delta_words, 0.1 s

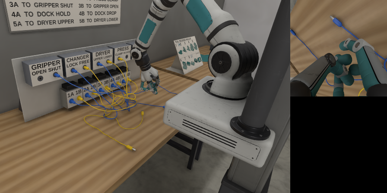R 107 490 1067, 47 88 7, -73 34 59, 32, tips 0 28 99, 15 -5 147, 16 22 108, -10 13 146, 15 4 118. Base. Camera 593, 4 45 89, 100 -9 0

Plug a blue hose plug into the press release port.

R right 8 down 28 near 4 tipnear 3 cw 12 tipright 1 close 1t500499501i500500500m500500500r500500500l501501498 B500500500
